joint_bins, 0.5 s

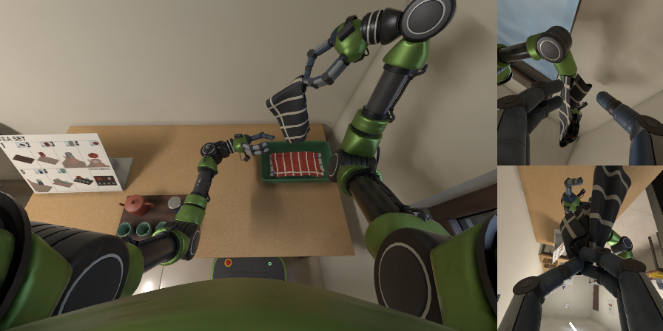R joints 12 44 116 61 -110 -152, 547 -141 1322, -14 65 -74, -91 -38 -16, 0, tips 0 -4 140, 12 8 144, -12 7 144. L joints -8 9 77 -78 59 20, 529 -61 1063, -23 -87 43, 89 -37 -28, 41, tips 0 29 145, 12 -29 147, -12 -29 146. Torso joints 667. Base. Camera 100 1 1655, 48 1 -88, 2 -100 0

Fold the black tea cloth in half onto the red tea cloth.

128 128 128 128 128 128 0 128 128 128 128 128 128 128 128 128 120 157 72 168 165 95 83 128 128 128 128 128 128 128 128 128 128 128 128 128
